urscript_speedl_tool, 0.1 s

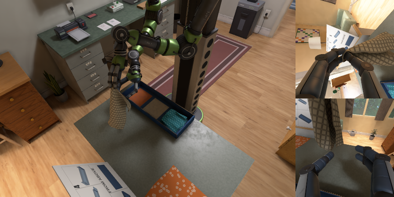R -188 749 674, -51 32 -80, -86 -13 50, 52, tips 0 -36 146, 12 34 147, -12 34 147. L -195 576 569, -21 41 -89, 9 91 40, 0, tips 0 5 147, 12 -6 148, -12 -5 148. Base. Camera 950, -5 77 64, 100 7 0

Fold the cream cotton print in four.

speedl(in_tool([-0.002, -0.011, -0.008, -0.16, -0.14, 0.28]), a=5) # right
rq_move(149) # right
set_thumb([0.000, 0.000, 0.000]) # right
set_index([0.000, 0.000, 0.000]) # right
set_middle([0.000, 0.000, 0.000]) # right
speedl(in_tool([0.034, 0.014, -0.015, -0.03, -0.18, -0.07]), a=5) # left
rq_move(254) # left
set_thumb([0.000, 0.000, 0.000]) # left
set_index([0.000, 0.000, 0.000]) # left
set_middle([0.000, 0.000, 0.000]) # left
set_base([0.000, 0.000, 0.00])
